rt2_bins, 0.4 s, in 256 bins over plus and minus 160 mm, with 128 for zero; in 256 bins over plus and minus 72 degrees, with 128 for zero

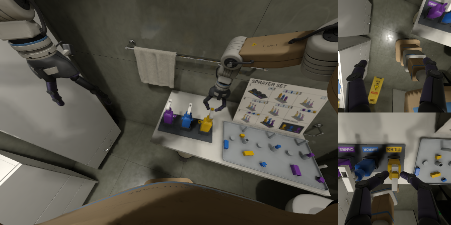R 473 -252 211, -3 -2 -100, -32 -95 2, 25, tips 0 -21 146, 0 20 147. L 343 257 426, 0 0 -100, 0 -100 0, 126, tips 0 75 146, 0 -74 147. Base. Camera 92 -2 686, 61 -2 -79, -3 -100 0

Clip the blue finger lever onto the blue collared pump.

0 127 126 145 128 128 126 200 128 127 128 128 128 128 128 128 128 128 128 128 0 128 128 128 128 128 128 128 128 128
